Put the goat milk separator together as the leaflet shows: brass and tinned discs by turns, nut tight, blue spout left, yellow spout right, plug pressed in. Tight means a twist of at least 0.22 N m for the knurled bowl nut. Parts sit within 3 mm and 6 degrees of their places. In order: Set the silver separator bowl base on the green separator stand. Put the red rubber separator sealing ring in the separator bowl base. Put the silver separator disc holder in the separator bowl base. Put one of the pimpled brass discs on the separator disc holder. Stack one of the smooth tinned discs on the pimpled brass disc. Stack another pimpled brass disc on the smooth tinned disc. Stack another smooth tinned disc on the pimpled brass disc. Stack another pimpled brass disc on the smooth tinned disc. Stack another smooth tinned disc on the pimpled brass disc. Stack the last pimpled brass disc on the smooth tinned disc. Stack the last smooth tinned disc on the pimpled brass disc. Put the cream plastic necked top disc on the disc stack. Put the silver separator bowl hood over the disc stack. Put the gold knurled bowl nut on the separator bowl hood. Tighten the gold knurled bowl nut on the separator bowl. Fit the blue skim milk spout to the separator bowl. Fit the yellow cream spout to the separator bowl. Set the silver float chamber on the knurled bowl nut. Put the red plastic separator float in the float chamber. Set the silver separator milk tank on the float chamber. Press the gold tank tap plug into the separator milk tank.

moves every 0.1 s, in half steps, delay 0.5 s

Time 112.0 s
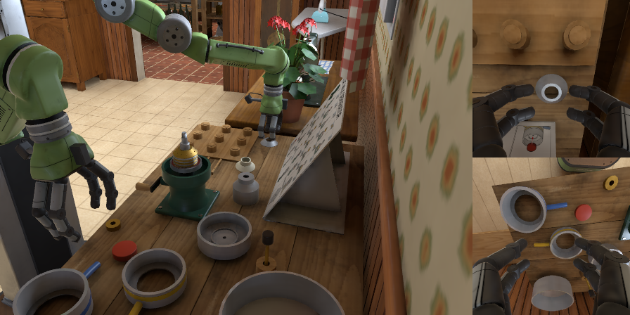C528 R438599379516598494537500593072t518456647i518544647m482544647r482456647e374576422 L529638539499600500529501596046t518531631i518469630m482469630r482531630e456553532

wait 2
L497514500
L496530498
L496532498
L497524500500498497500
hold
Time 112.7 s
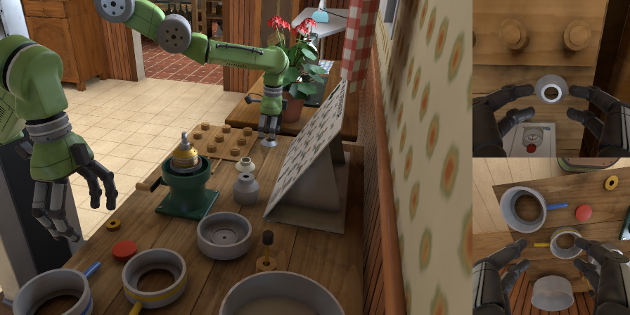C528 R437598379516598494537500593072t518456647i518544647m482544647r482456647e374576422 L529638538500600500529500596046t518531631i518469630m482469630r482531630e456553532

L496502501
hold
L497498500
Lt500496500i500503501m500502501r500498501
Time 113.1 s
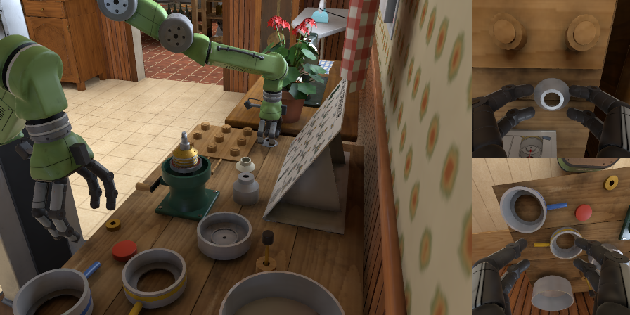C528 R437598379516598494537500593072t518456647i518544647m482544647r482456647e374576422 L529643538499600500529500596046t518531631i518469630m482469630r482531630e458552532

Lt500494500i500505501m500504501r500496501
L499500499t500494500i500505500m500505500r500495500
Lt500500499i500500499m500500499r500495500
Lt500498499i500503499m500503499r500497499
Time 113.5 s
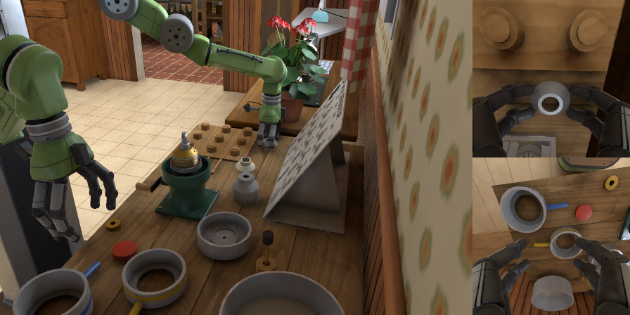C528 R437598379516598494537500593072t518456647i518544647m482544647r482456647e374576422 L529644539500600500528500596046t518531631i518469630m482469630r482531630e457552532

L497496500t500496498i500507498m500507498r500494498
L496488498
L492468491
L482450478
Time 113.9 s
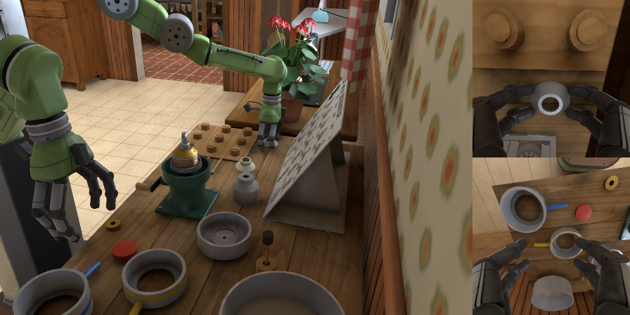C528 R437598379516598494537500593072t518456647i518544647m482544647r482456647e374576422 L529644538501600500528500596043t518529632i518470631m482469631r482529631e458552532

L469434458
L458424444
L455420435e453516473
L454422433500500503500
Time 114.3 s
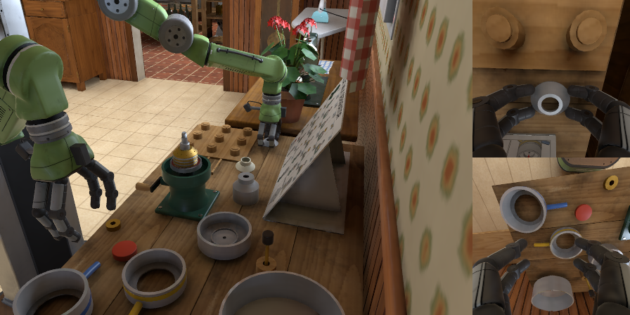C528 R438599379516598494537500593072t518456647i518544647m482544647r482456647e374576422 L529642538501600500528500596043t518529631i518470631m482469631r482529631e455554531

L454422433
L454424433
L454424433
L451426431
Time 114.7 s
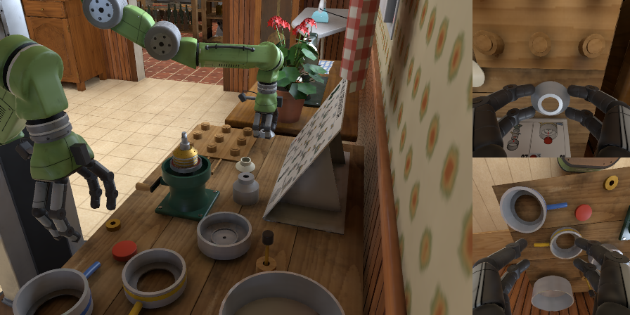C528 R437598379516598494537500593072t518456647i518544647m482544647r482456647e374576422 L523629529502600500528500596043t518529631i518470631m482469631r482529631e443558526

L450430429
L449434425
L446442422
L443448419
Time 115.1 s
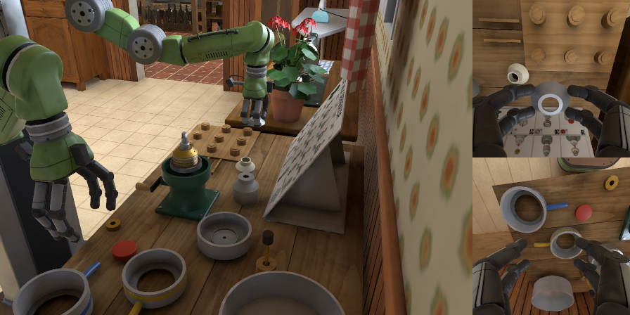C528 R437599379516598494537500593072t518456647i518544647m482544647r482456647e374576422 L512610513501600500528499596043t518529631i518470631m482469631r482529631e435557522

L442458415
L441466410
L436476409
L436486409
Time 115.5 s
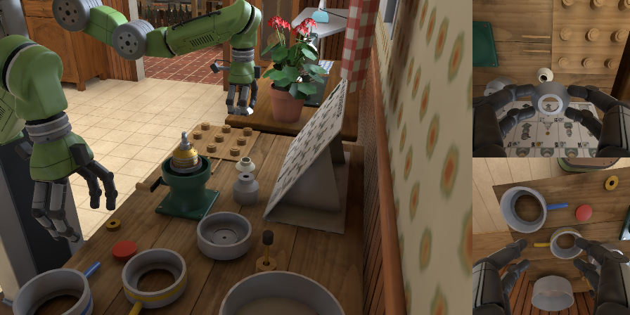C528 R437599379516598494537500593072t518456647i518544647m482544647r482456647e374576422 L503598499501600500528499596043t518529631i518470631m482469631r482529631e428552517

L436494409e482496475
L436498409
L439498412
L444500420
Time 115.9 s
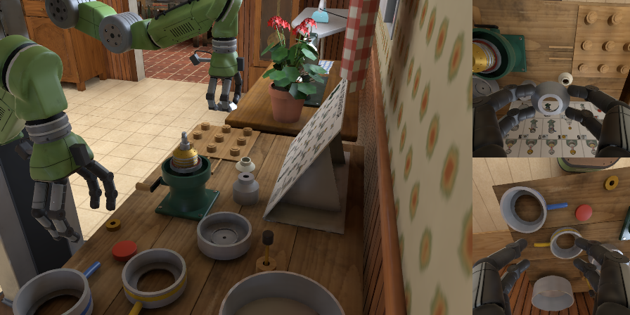C528 R437599379516598494537500593072t518456647i518544647m482544647r482456647e374576422 L491590481501600500528499596043t518529631i518470631m482469631r482529631e423547513

L459510445
L477520470
L490514490497500500500
L497504500
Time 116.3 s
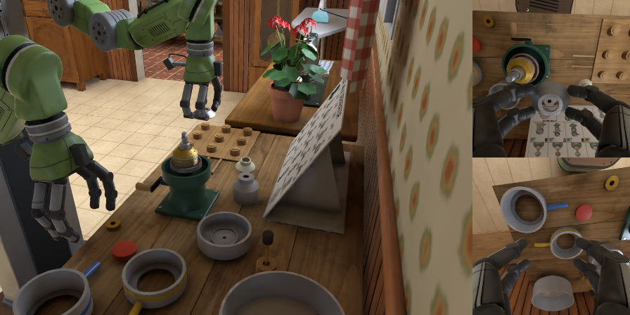C528 R437599379516598494537500593072t518456647i518544647m482544647r482456647e374577422 L478588461501600501528499596043t518529631i518470631m482469631r482529631e419546507

hold
L500500503
hold
L498502504
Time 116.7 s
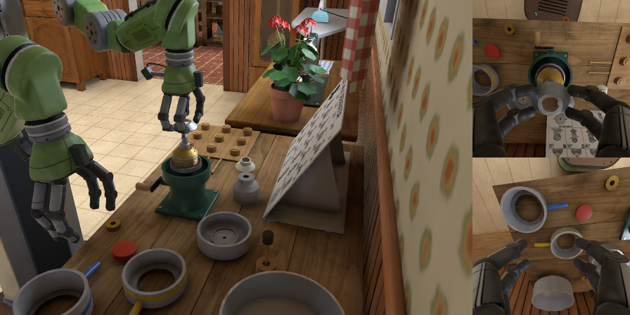C528 R437599378516598494537500593072t518456647i518544647m482544647r482456647e374577422 L471591451500600501528499596043t518529631i518470631m482469631r482529631e418547505

L497508506
L498524504
L500540503
L500550503
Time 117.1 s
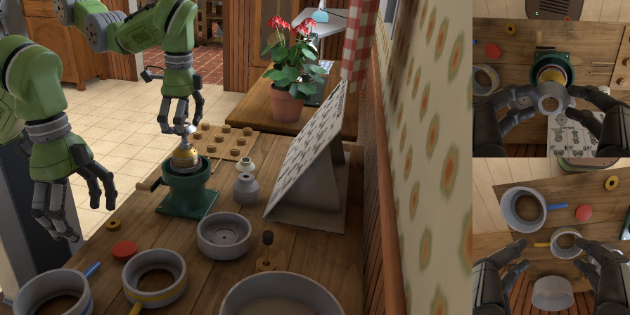C528 R437599379516598494537500593072t518456647i518544647m482544647r482456647e374577422 L471591451500600500528500596043t518529631i518470631m482469631r482529631e418547505

L500550503500500500500
L499540501
L499524501
L497510503
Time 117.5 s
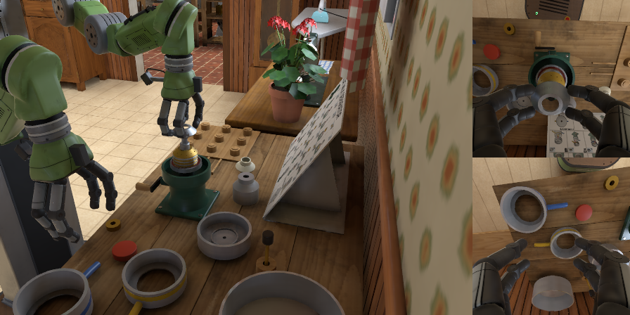C528 R437599379516598494537500593072t518456647i518544647m482544647r482456647e374577422 L471595451500600500528500596043t518529631i518470631m482469631r482529631e417549505

hold
hold
hold
Lr500493497
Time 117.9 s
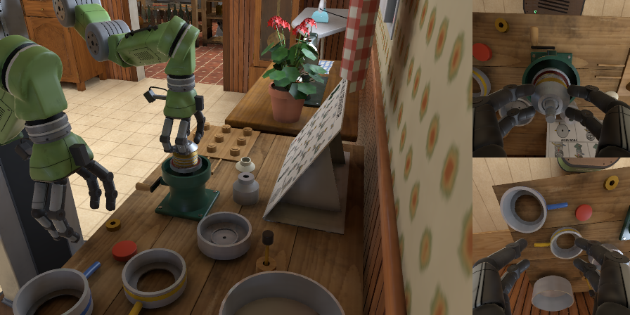C528 R437599379516598494537500593072t518456647i518544647m482544647r482456647e374577422 L471605451500600500528500596043t518529631i518470631m482469631r482529631e417553506

hold
hold
L500500503
hold
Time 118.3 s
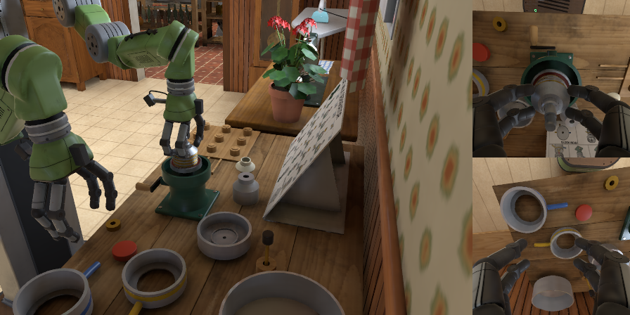C528 R437599379516598494537500593072t518456647i518544647m482544647r482456647e374577422 L471606451500600500528500596043t518529631i518470631m482469631r482529631e417554506

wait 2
Lt500498499i500505498m500505498r500495498
Lt500499500i500501500m500501500r500499500
L497496503t500501500i500499500m500499500r500501500
L497494503t500502500i500498500m500498500r500502500
L500484503m500498501
L500474503t500502500m500499500r500502500
L499468501m500500499
L499466501m500501499
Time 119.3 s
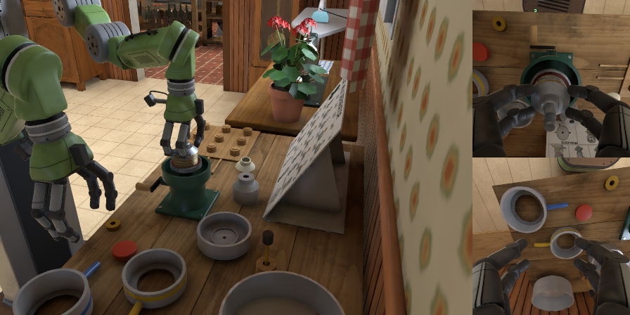C528 R437599379516598494537500593072t518456647i518544647m482544647r482456647e374577422 L471606452500600500528500596043t519529631i518470631m482469631r482529631e417554506

L499478501
L499492501
L499498501
hold
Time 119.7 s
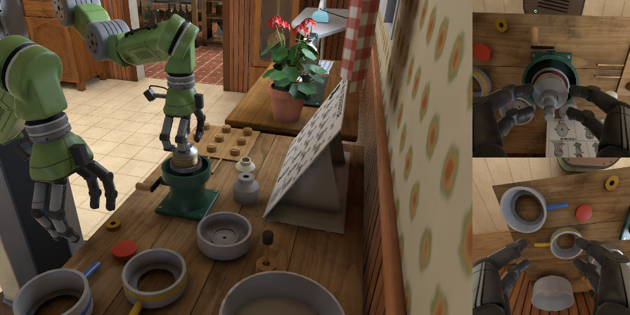C528 R437599379516598494537500593072t518456647i518544647m482544647r482456647e374577422 L471601452500600500528500596047t519531631i518469631m482468631r482531631e417552506

hold
Lt500503503i500497503m500497503r500504503
Lt500513511i500485512m500485512r500515512
Lt500529516i500470516m500470516r500531516
Lt500536511i500468512m500468512r500532512
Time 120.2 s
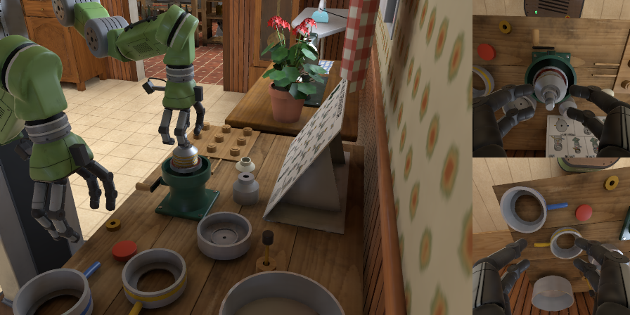C528 R437599379516598494537500593072t518456647i518544647m482544647r482456647e374577422 L471598452500600500528500596047t519532631i518468631m482468631r482531631e417550506

Lt500527504i500474504m500474504r500526504
Lt500514500i500486500m500486500r500514500
Lt500505499
hold
L500498503t500498500i500501500m500502500r500498500
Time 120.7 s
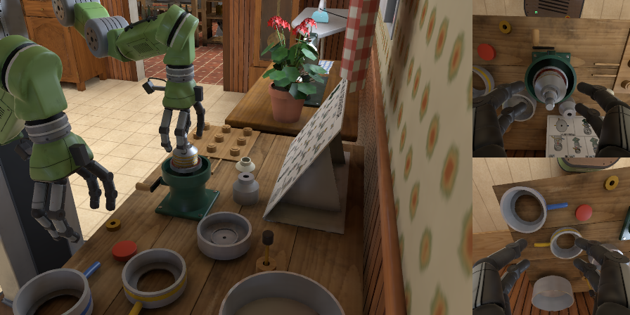C528 R437599379516598494537500593072t518456647i518544647m482544647r482456647e374577422 L471598452500600500528500596103t519559647i518440647m482440646r482560647e417550506

L511490509t500490500i500507500m500508500r500493500
L529480516501500501500t500487500i500511500m500512500r500489500
L554482529504500502500t500489500i500511500m500512500r500489500
L578492542504500502500t500493500i500510499m500512500r500490499e549496487
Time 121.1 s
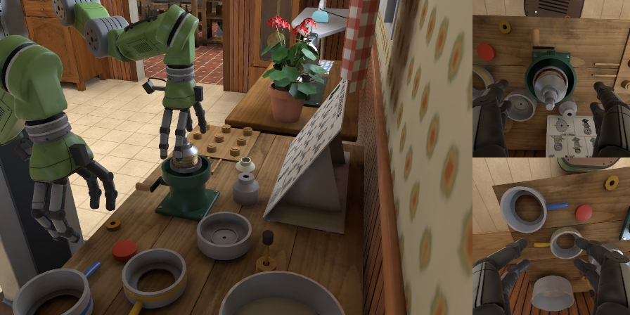C528 R437599379516598494537500593072t518456647i518544647m482544647r482456647e374577422 L471598452500600500528500596126t519573646i518426647m482426646r482574647e417550506

L588502552506500500500t500495500i500510499m500512500r500490499
L587510558506500500500t500496500i500510500m500512500r500489500
L579524563506500500500t500495500i500512500m500512500r500488500
L567538569506500500500t500494500i500512500m500512500r500487500
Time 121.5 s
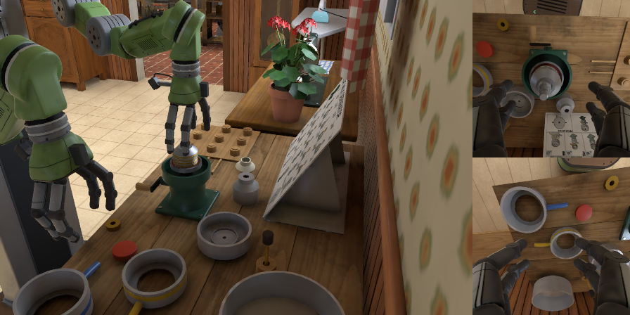C528 R437598379517598494537500593072t518456647i518544647m482544647r482456647e374577422 L477596455499600501528499596108t519561647i518437647m482438647r482563647e421548505

L552554572507500499500t500492500i500511500m500512500r500488500
L539564573507500499500t500492500i500512500m500512500r500488500
L529572572t500491500i500512500m500512500r500488500
L522576570504500499500t500491500i500512500m500512500r500488500
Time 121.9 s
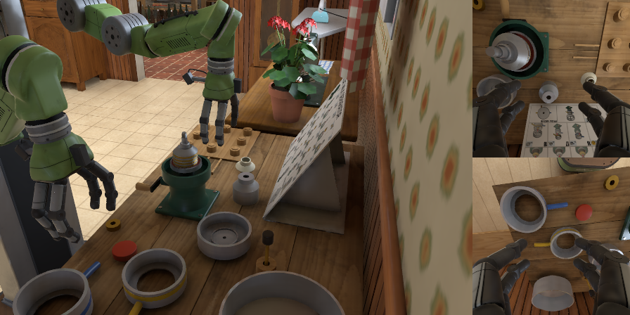C528 R437599378516598494537500593072t518456647i518544647m482544647r482456647e374577422 L495598467497600505528496596090t519555647i518449647m482452647r482550647e432548504

L518576568506500497500t500491500i500512500m500510500r500488500
L515572563504502499500t500488500i500505500m500505500r500495500
L510560546504502499500t500488500i500505500m500504500r500495500
L505544526t500488500i500504500m500502500
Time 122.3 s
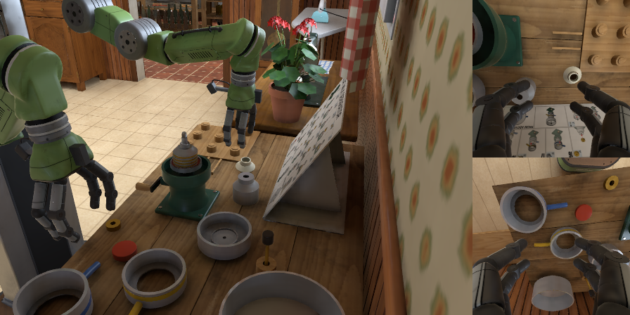C528 R437599379516598494537500593072t518456647i518544647m482544647r482456647e374577422 L506613484496599509528492596062t519543647i518465647m482468647r482534647e437553508

L500526508t500498499i500507499m500506499r500493499
L497510503t500498500i500501500m500501500r500499500
Lt500498500i500502500m500502500r500498500
Lt500493499i500506499m500505499r500495499
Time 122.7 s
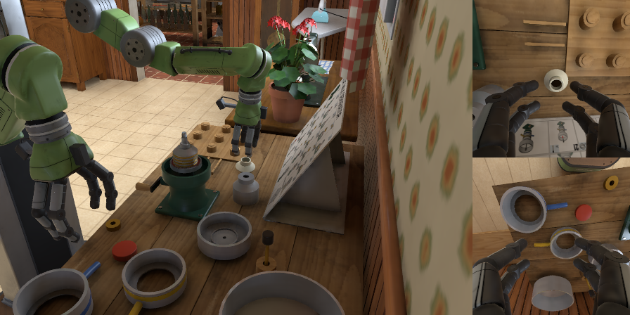C528 R437598379516598494537500593072t518456647i518544647m482544647r482456647e374577422 L509628495495599513529489595040t519529647i518474647m482475647r482525647e439558512

Lt500497500i500499500m500498500r500501500
L499510501i500498500
L498526504
L497530506t500501500
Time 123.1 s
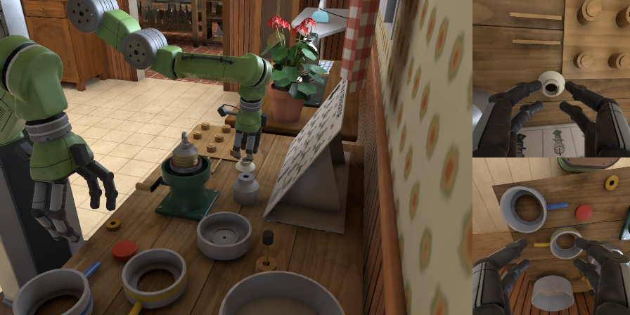C528 R437599379516598494537500593072t518456647i518544647m482544647r482456647e374577422 L509630496496599513529489595033t519526647i518477647m482478646r482522646e438559512

L496524504
L497514503
hold
hold
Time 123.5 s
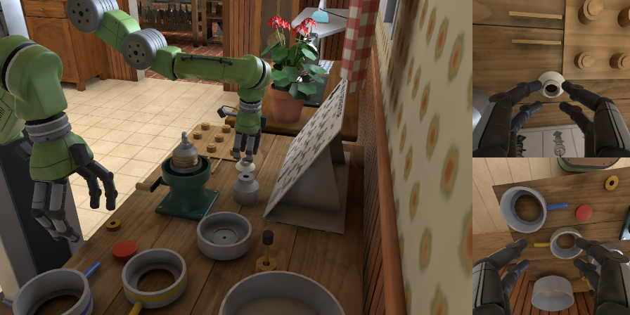C528 R437599379516598494537500593072t518456647i518544647m482544647r482456647e374577422 L509633496496599513529489595030t519523647i518477646m482477646r482522646e439560512

Lt500499500i500501500m500501500r500499500
Lt500495500i500504500m500505500r500496500
hold
Lt500495500i500504500m500505500r500496500
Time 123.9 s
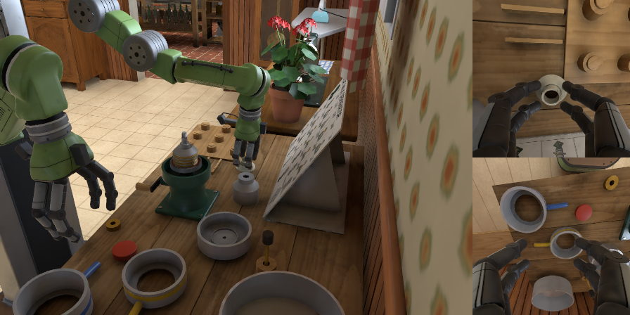C528 R437599379516598494537500593072t518456647i518544647m482544647r482456647e374577422 L509636497496599513529489595031t519524646i518477646m482477646r482523646e439560512

Lt500495500i500504500m500505500r500496500
Lt500495500i500504500m500505500r500496500
Lt500495500i500504500m500505500r500496500
Lt500495500i500505500m500505500r500496500
Lt500496500m500505500r500496500
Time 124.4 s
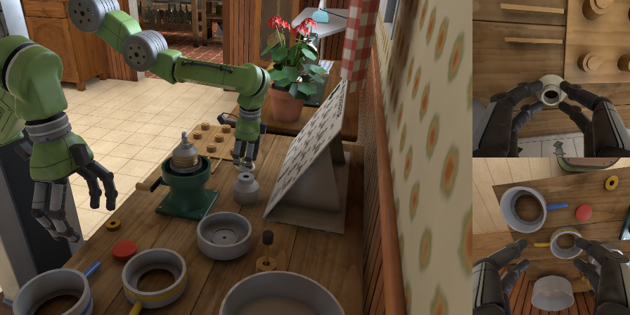C528 R437599379516598494537500593072t518456647i518544647m482544647r482456647e374577422 L509636497496599513529489595023t519519646i518480646m482481646r482519646e439560512

Lt500497500i500505500r500496500
Lt500499500i500501500m500501500r500499500
Lt500496498i500505498m500506497r500496498
Lt500492496i500510495m500510495r500491496
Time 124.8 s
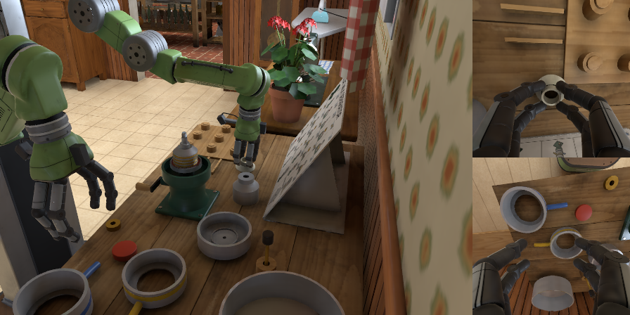C528 R437599379516598494537500593072t518456647i518544647m482544647r482456647e374577422 L509636497496599513529489595012t519513646i518485646m482487646r482515646e438560512

Lt500491496i500512495m500513494r500489495
L497498500m500511495
L495480494t499494498i500507498m500507498r500493498
L491454487499498499500t499496498i500504498m500504498r500495498
